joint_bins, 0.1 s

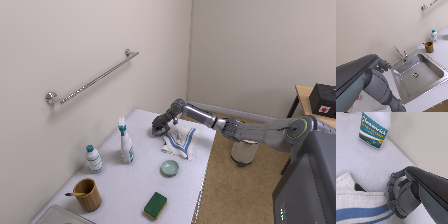R joints 26 42 76 52 -71 -20, 701 -520 -3, -3 -1 -100, 96 29 -3, 0, tips 21 47 128, 29 58 129, 7 52 77, -12 49 69, -25 49 62. L joints 23 135 124 119 -54 37, 443 406 512, 0 0 -100, -100 0 0, 114, tips 18 13 147, 25 -124 148, 5 -124 149, -15 -125 145, -33 -123 122. Torso joints 818. Camera 334 266 822, 30 -75 -59, -93 -37 -1

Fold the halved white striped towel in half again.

128 130 131 131 128 130 0 128 128 128 128 128 128 128 128 128 128 128 128 128 129 127 128 128 128 128 128 128 255 128 128 128 128 128 128 128 128 128 128 128 128 128 128 128 128
